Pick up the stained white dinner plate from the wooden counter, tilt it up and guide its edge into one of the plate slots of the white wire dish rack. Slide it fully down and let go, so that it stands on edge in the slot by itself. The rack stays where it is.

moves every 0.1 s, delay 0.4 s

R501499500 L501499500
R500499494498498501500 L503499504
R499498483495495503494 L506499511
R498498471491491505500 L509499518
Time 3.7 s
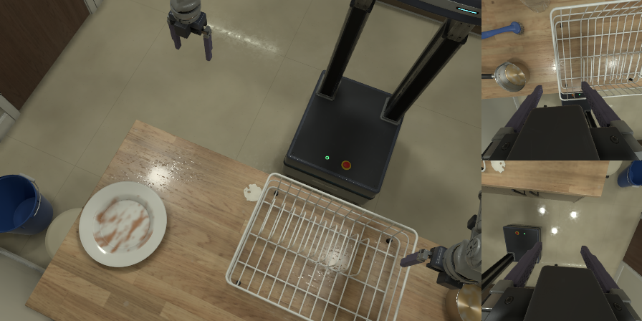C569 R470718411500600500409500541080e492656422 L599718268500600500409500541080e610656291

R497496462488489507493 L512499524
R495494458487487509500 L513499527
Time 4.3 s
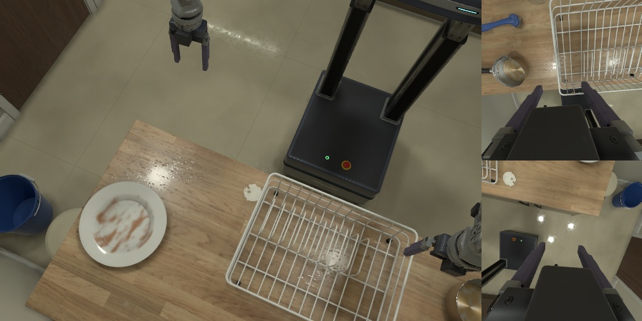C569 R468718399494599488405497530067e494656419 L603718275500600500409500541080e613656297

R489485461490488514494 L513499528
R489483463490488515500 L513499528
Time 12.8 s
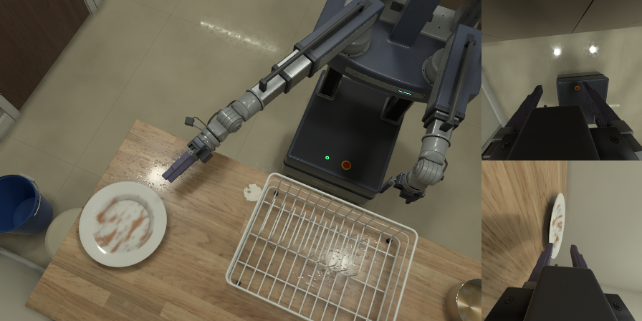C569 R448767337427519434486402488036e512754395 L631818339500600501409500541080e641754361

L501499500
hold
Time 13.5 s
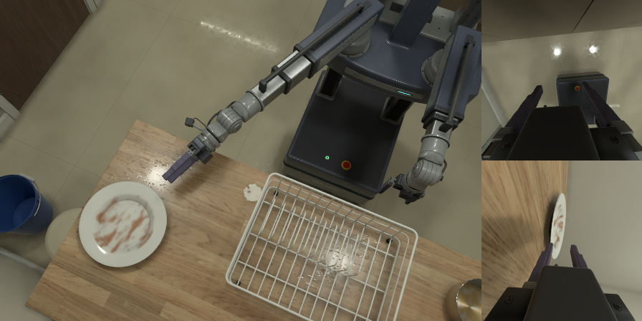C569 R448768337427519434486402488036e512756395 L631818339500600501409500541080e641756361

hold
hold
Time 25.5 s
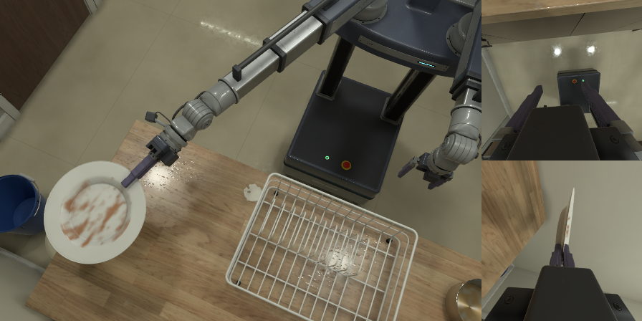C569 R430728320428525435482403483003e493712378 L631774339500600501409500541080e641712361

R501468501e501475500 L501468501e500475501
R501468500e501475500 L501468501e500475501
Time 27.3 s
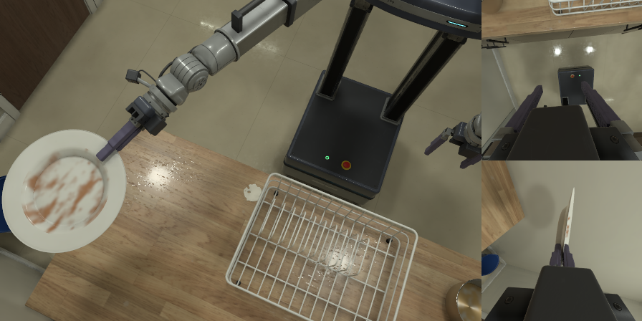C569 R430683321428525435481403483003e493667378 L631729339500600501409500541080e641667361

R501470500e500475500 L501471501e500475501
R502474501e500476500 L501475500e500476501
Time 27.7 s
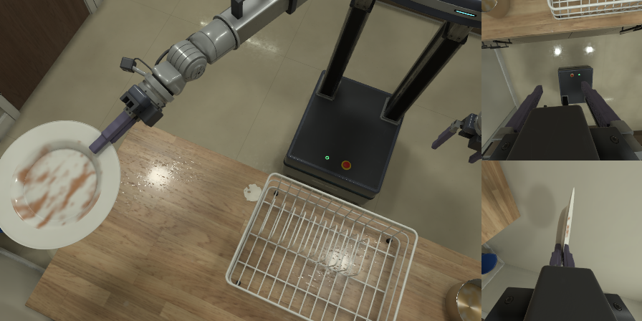C569 R430673321428525435481403483003e493657378 L631719338500600501409500541080e641657361

R501487500e500492500 L502491501e500492501
Re500495500 L501494501e500495501
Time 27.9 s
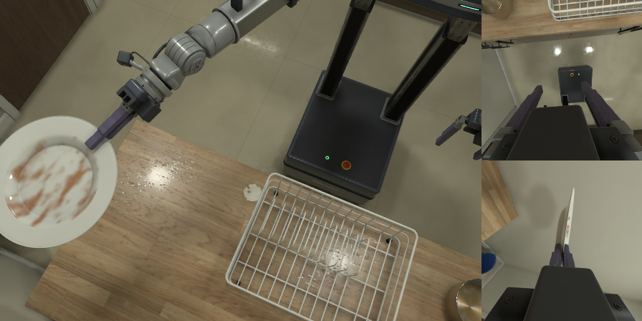C569 R430668321428526435481403483003e493652378 L631714339500600501409500541080e641652361

L501497501e500498501
Le499499500
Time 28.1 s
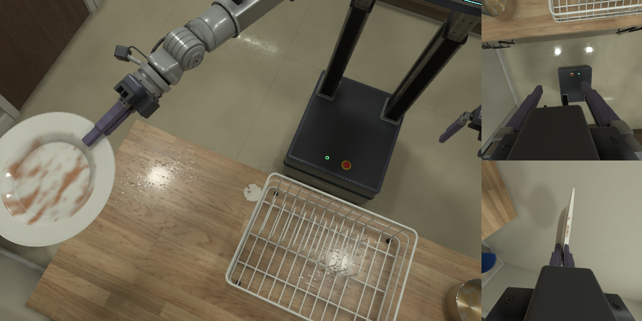C569 R430665321428526435481404482003e493648378 L631710338500600501409500541080e641648361

R501494501
hold
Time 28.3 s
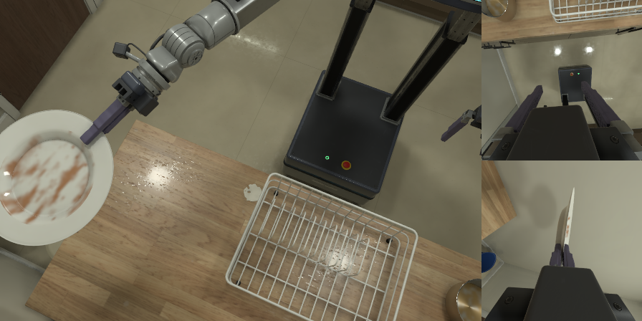C569 R430663321428526435481404482003e493646378 L631709338500600501409500541080e641646361

hold
R501502502501501499500
R500511504504502496500
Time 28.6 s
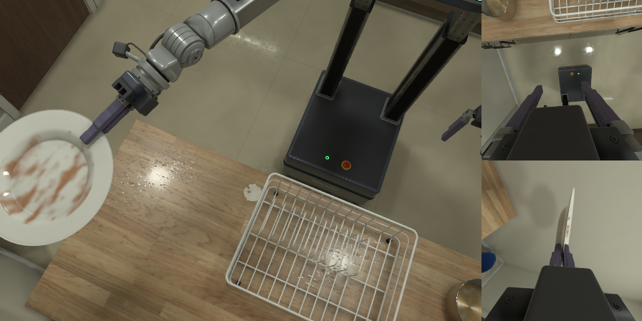C569 R430663320428526435481403482003e493646378 L631709339500600501409500541080e641646361

R498520506506504493500
R497523508507505492500
R498527510508505490500
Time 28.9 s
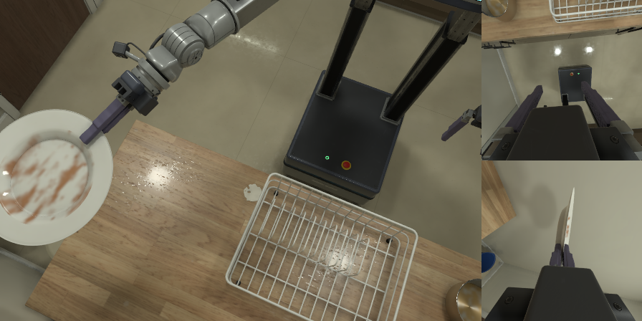C569 R430663321428526435481403482003e493646378 L631709339500600501409500541080e641646361

R499530512508505488500
R501530515508506486500
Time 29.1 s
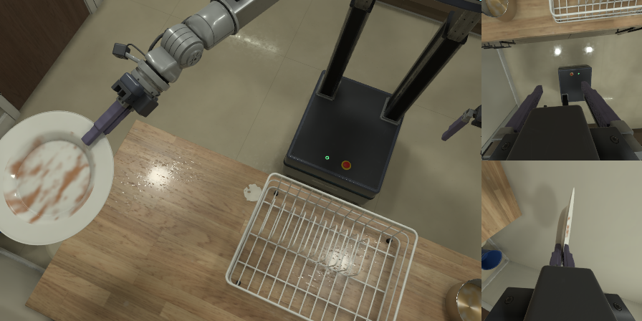C569 R429667321429533438475406478003e493645377 L631708339500600501409500541080e641645361

R502529517508507486500
R506527517508507486500
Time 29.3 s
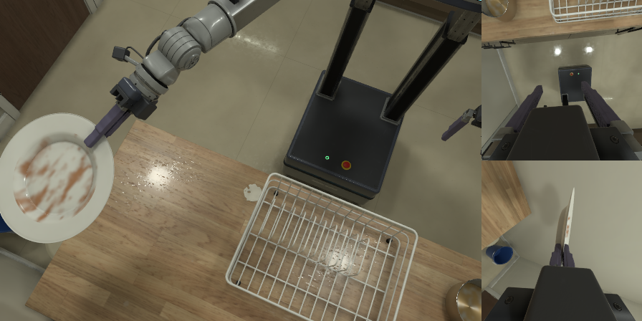C569 R428672323429542443467409473003e492645376 L631708339500600501409500541080e641645361

R508525516508507486500
R512524516507506485500
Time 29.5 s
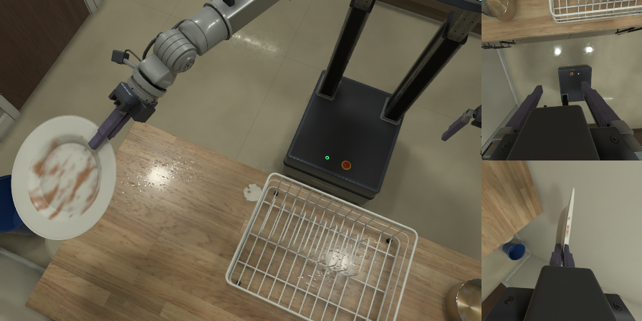C569 R428679325432553449457415469003e490645374 L631708339500600501409500541080e641645361

R514522515507506485500
R517520514506507485500
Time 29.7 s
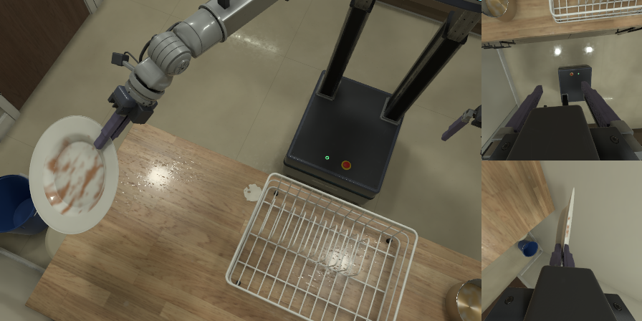C569 R428686328437564456446423466003e487645373 L631708339500600501409500541080e641645361

R518518513506507484500
R521516512505507484500
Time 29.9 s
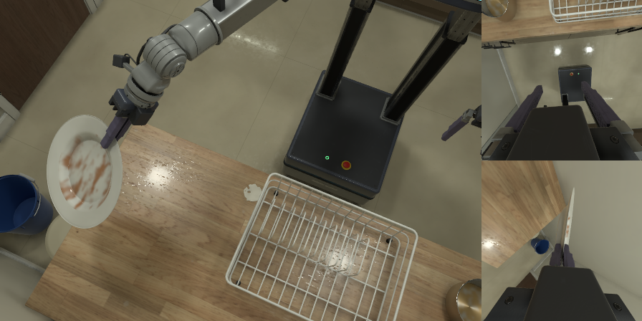C569 R430691331442573463437432464003e485645372 L631708339500600501409500541080e641645361

R522514511505507484500
R525511510505507484500
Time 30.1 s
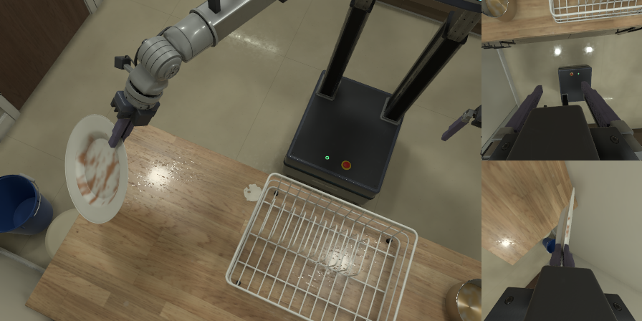C569 R433696334450581470428441463003e483645370 L631708339500600501409500541080e641645361

R526509509504507483500
R528507507504508483500
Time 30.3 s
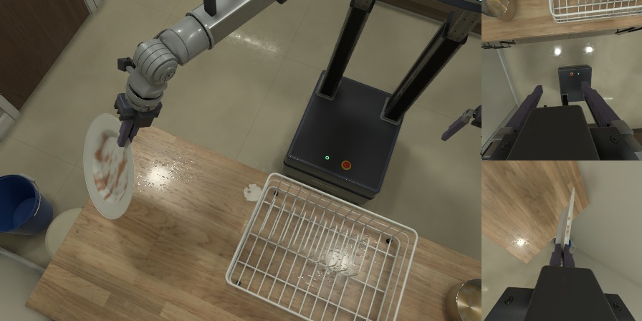C569 R436701336459588475420452465003e482645369 L631708339500600501409500541080e641645361

R529505504503508483500
R530502500503508483500
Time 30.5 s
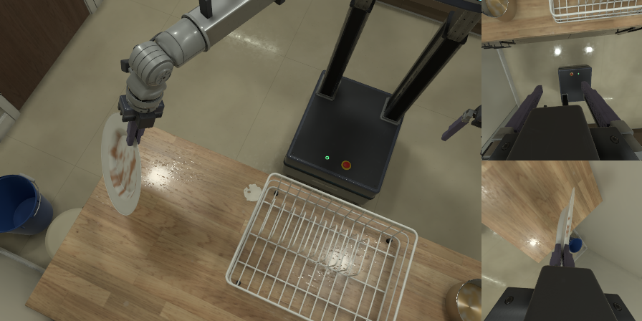C569 R441704338468593481413463467003e480645368 L631708339500600501409500541080e641645361

R530500499502507482500
R531497498502508482500
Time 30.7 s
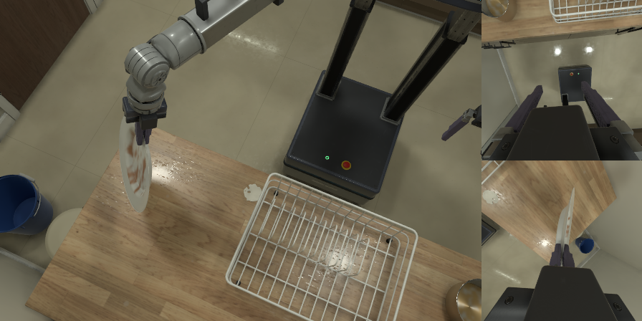C569 R446706340479597485408475471003e478645366 L631708339500600501409500541080e641645361

R532494497501508482500
R532492494501508482500
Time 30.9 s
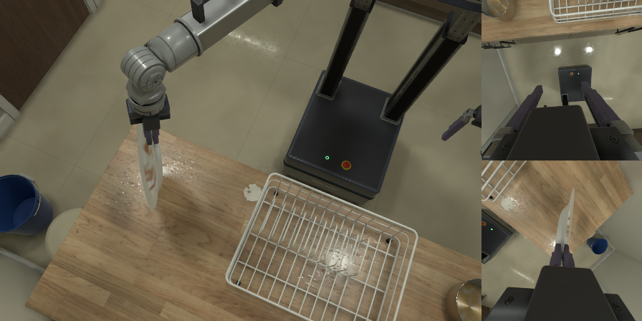C569 R451707340490599488404487475003e477645365 L631708339500600501409500541080e641645361

R533489491501508482500
R532487487501509482500
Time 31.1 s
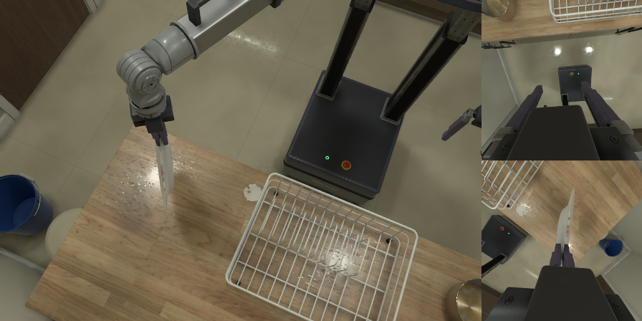C569 R457708340502599490402500480003e475645363 L631708339500600501409500541080e641645361

R531485485500509482500
R530483483499509483500
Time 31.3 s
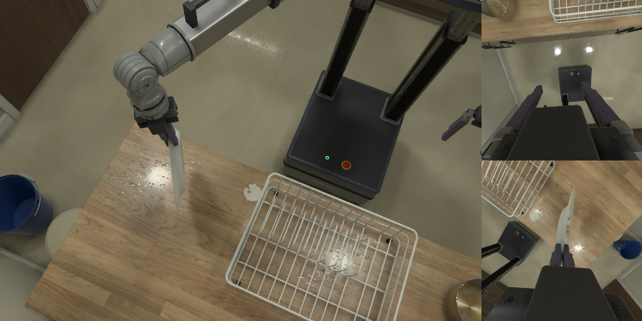C569 R463707339514599490402512486003e473645362 L631708339500600501409500541080e641645361

R522485486499507487500
R512490493
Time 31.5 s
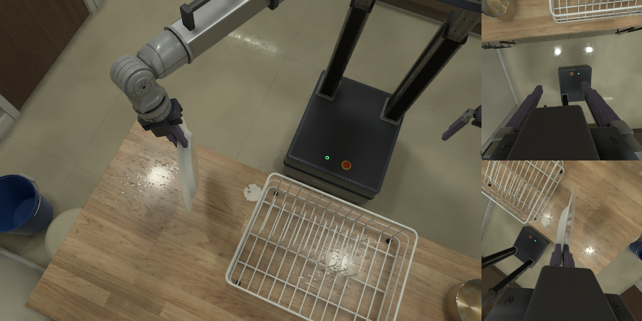C569 R469706337525596490403524492003e472645361 L631708339500600501409500541080e641645361

hold
R501497501
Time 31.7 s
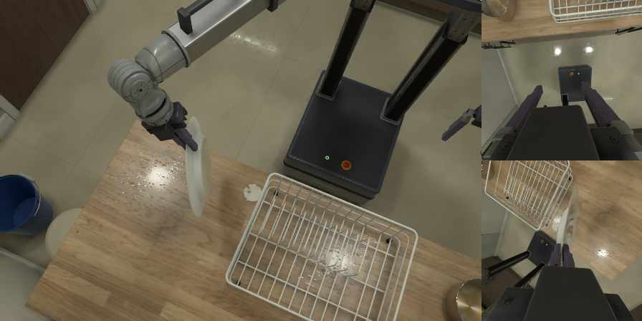C569 R475703334536592488407536498003e471645359 L631708339500600501409500541080e641645361

R502497501500500500500
R502496501500500499500
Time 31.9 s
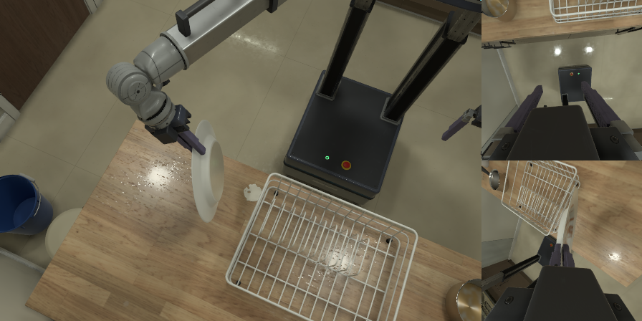C569 R479701331543589485410544502003e471645357 L631708339500600501409500541080e641645361

hold
R500497500500500499500
hold
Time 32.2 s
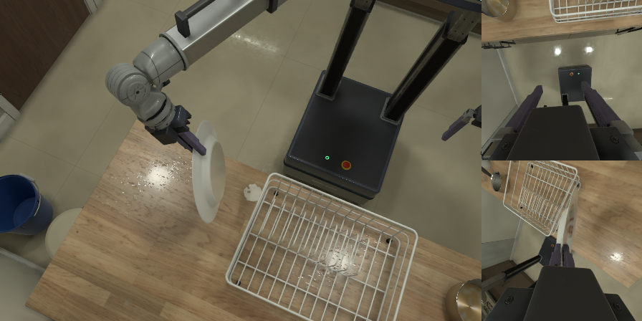C569 R479701331543589485410544502003e470645357 L631708339500600501409500541080e641645361

R502496499500501498500
R505494497499502496500
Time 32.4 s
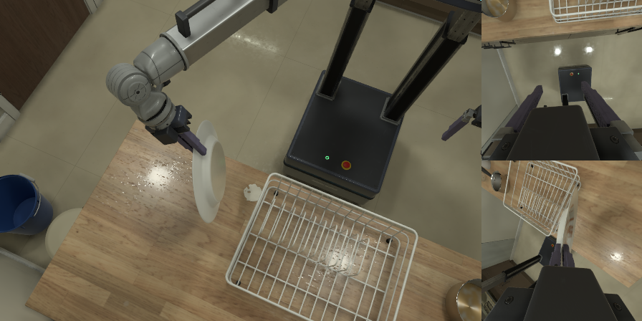C569 R479701331544589486410544502003e471645357 L631708339500600501409500541080e641645361

R511490491499504492500
R520484484498507488500
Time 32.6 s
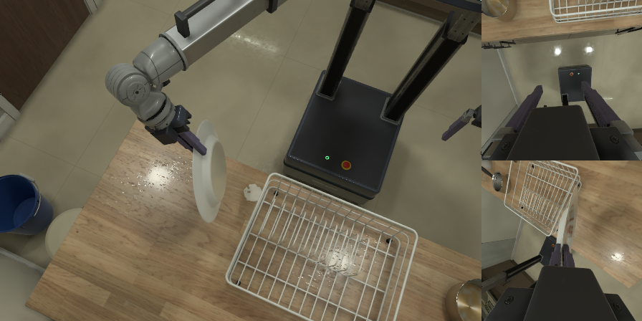C569 R479701331544589486411545502003e470645357 L631708339500600501409500541080e641645361

R527479475498510484500
R531476469497511483500
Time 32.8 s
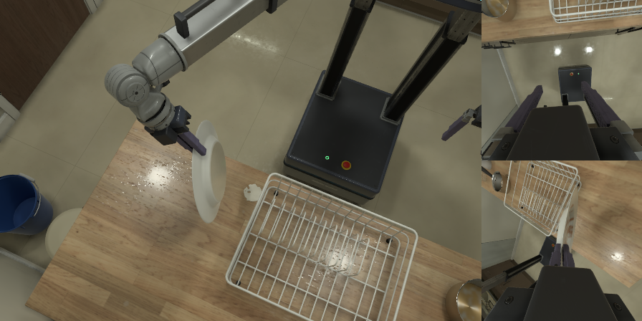C569 R479701331544588486411545502003e470645357 L631708339500600501409500541080e641645361

R534477466498511485500
R539480464498512487500
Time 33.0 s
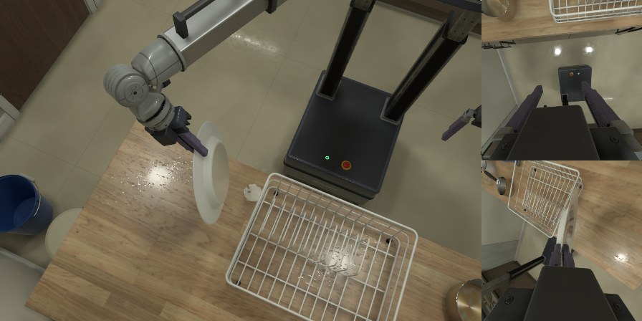C569 R480700329547587484413549504003e469645356 L631708339500600501409500541080e641645361

R544486464499511491500
R549493466500509496500
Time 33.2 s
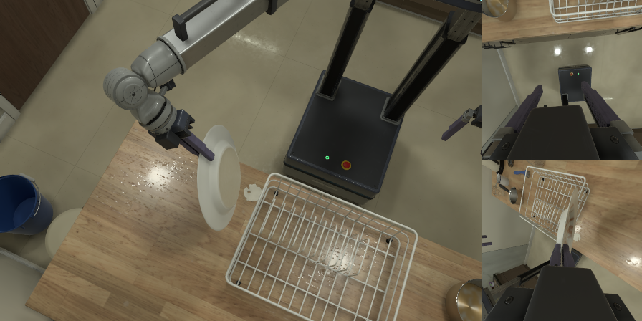C569 R485696325555581479419557509003e470645355 L631708339500600501409500541080e641645361

R551501472502506501500
R552507478504505505500
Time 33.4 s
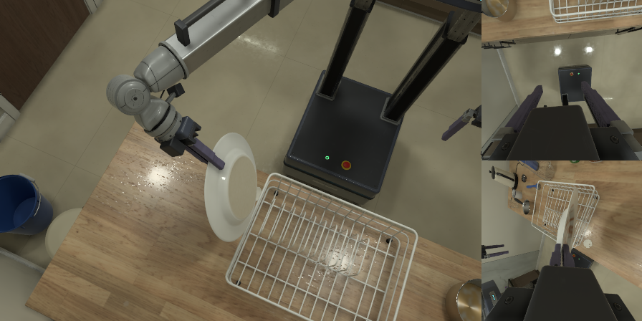C569 R491692318561575474426566514003e471645352 L631708339500600501409500541080e641645361

R552512483505503508500
R552514486506502510500
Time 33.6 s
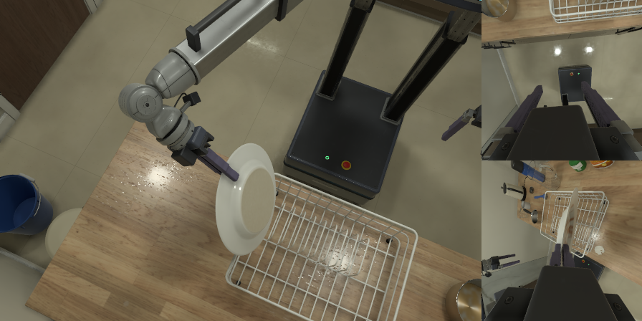C569 R499690311563571468431570519003e478645348 L631708339500600501409500541080e641645361

R548514489506501510500
R532508494504500507500
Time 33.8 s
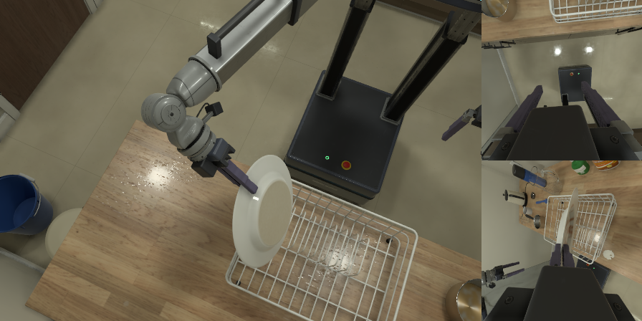C569 R509690304561572466432569524003e487645345 L631708339500600501409500541080e641645361

hold
hold
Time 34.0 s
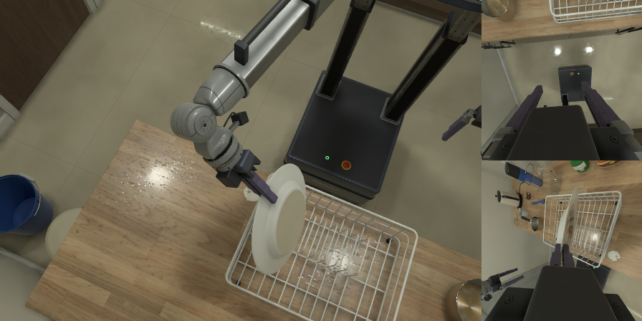C569 R519693301556576468429564528003e499645341 L631708338500600501409500541080e641645361

hold
R513502497502500503500 L500499501
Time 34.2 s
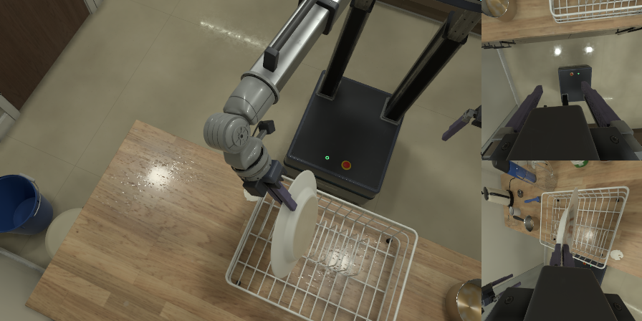C569 R529697298549582471424557532003e511645337 L631708338500600501409500541080e641645361

R528507494504501507500
R539509490505501509500
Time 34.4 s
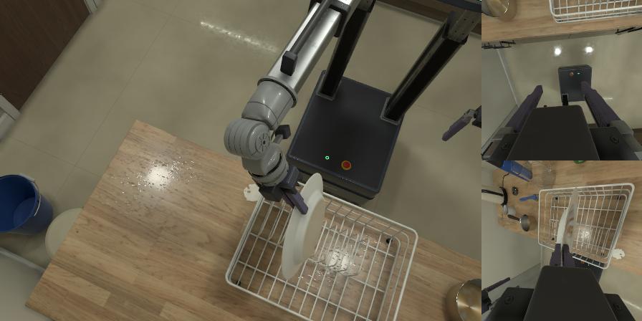C569 R532698297547584473422554533003e516645336 L631708338500600501409500541080e641645361

R538508490505500508500
R530505491504500507500
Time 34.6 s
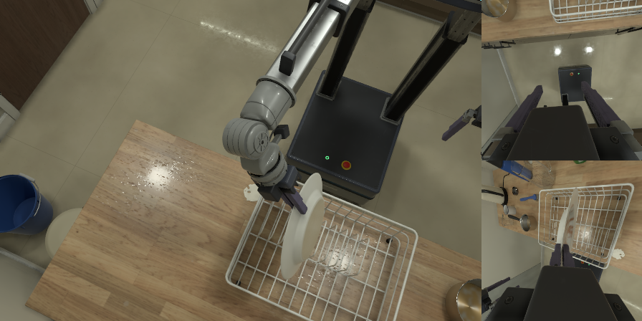C569 R532698297547584473423554532003e515645336 L631708339500600501409500541080e641645361

R521503494503500505500
R511500498
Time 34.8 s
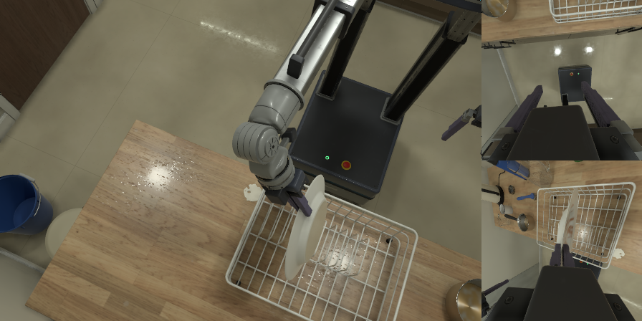C569 R536700296543587475420550534003e522645334 L631708339500600501409500541080e641645361

R504498500
hold
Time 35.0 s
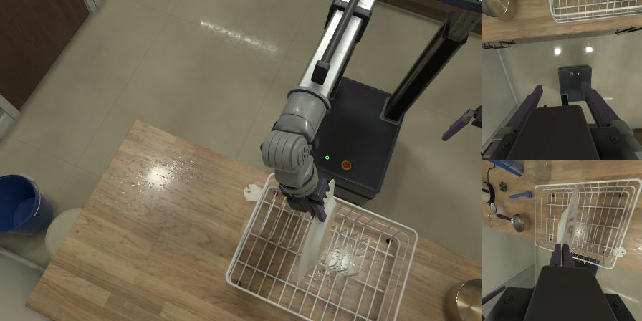C569 R544702294537590478417543537003e531645330 L631708338500600501409500541080e641645361

hold
R501497498
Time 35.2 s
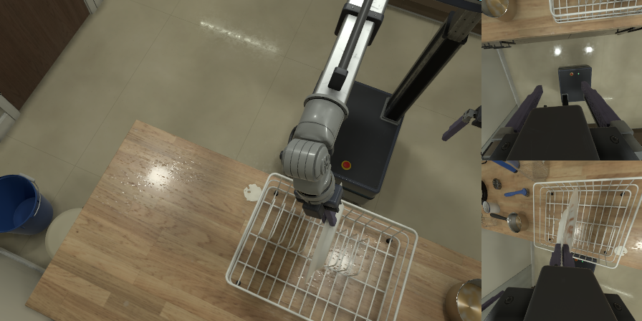C569 R548703292533592480416539538003e537645328 L631708338500600501409500541080e641645361

R501497496499501499500
hold
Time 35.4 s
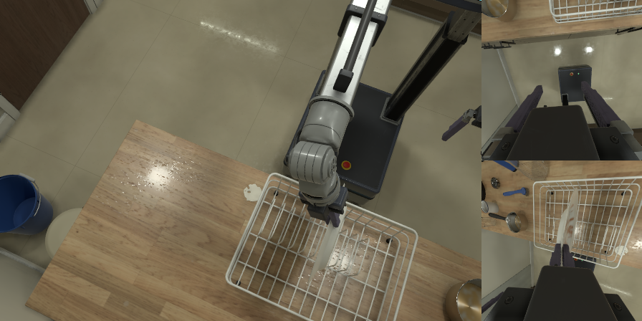C569 R549703292533592481416538538003e538645327 L631708338500600501409500541080e641645361

hold
R501498501
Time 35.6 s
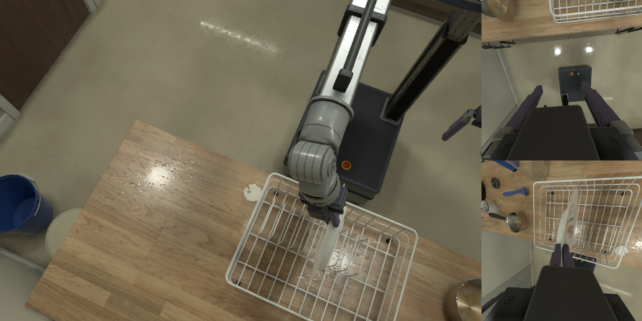C569 R549703292533592481416538538003e538645327 L631708338500600501409500541080e641645361

hold
hold
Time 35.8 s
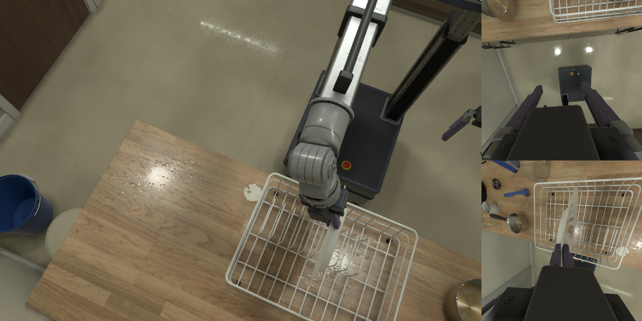C569 R550703291533592480416539538003e538645327 L631708338500600501409500541080e641645361

hold
R500498501
R500502501e499505499 L501504501e500505501
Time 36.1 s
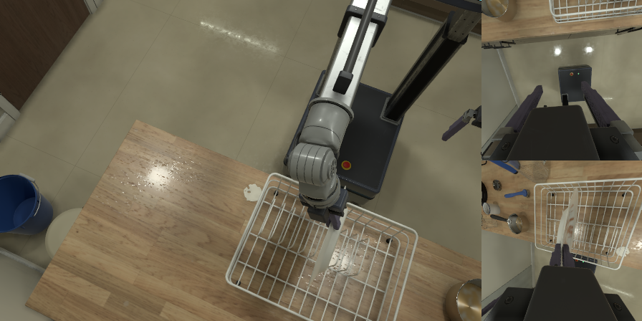C569 R549703291533592480416539538003e538645327 L631708338500600501409500541080e641645361

R500510501e499513499 L501512501e500513501
R500520501e500520499 L500522501e500520501
R500527501e502524498 L500528501e500524500
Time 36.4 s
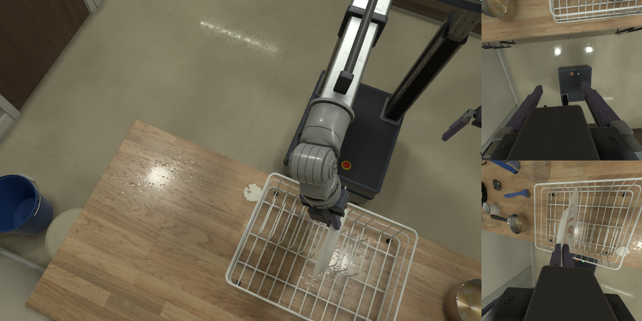C569 R550703290533592480416539538003e538645327 L631708338500600501409500541080e641645361

R500530501e503525497 L500531501e500525501
R500528501e502525498 L501530501e500525500
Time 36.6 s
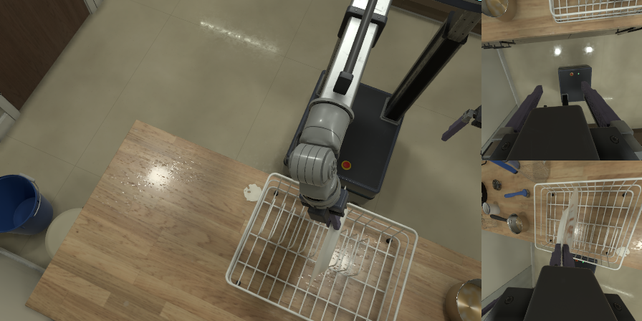C569 R550704290533592480416539538003e538646327 L631709338500600501409500541080e641646361

R500525501e499524499 L501528501e500524500
R500519501499500498500e496524501 L500522501e500524500
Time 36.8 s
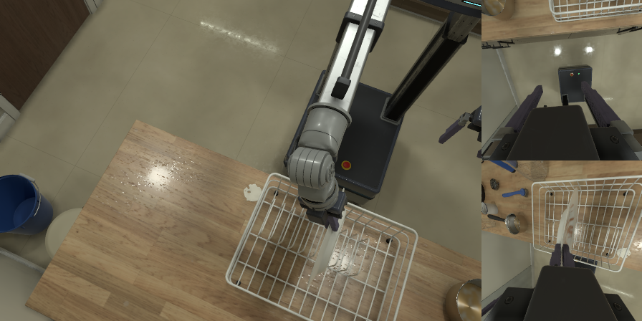C569 R550708290533592480416538538003e538649327 L631713339500600501409500541080e641649361

R500510501e498514500 L500513501e499514500
Re500505500 Le500505500
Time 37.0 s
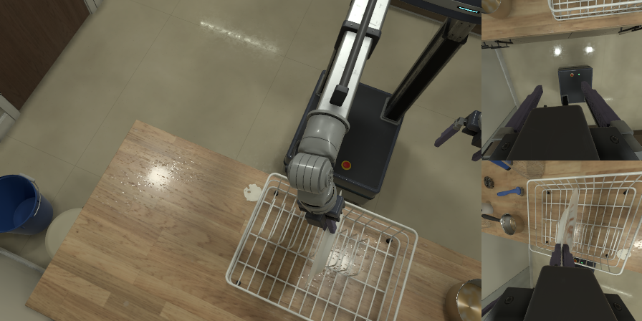C569 R550714290532593481416537539003e539655326 L631719339500600501409500541080e641655361

hold
hold
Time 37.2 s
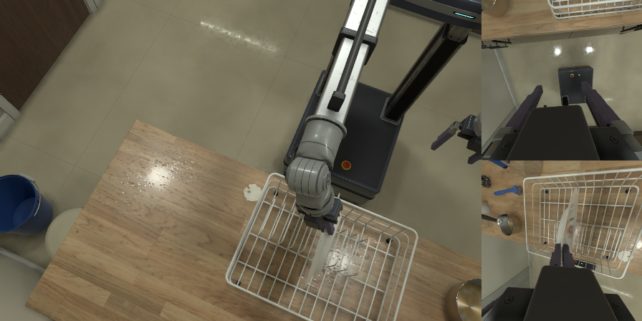C569 R550719290533593480416538538003e539660326 L631724339500600501409500541080e641660361

hold
hold
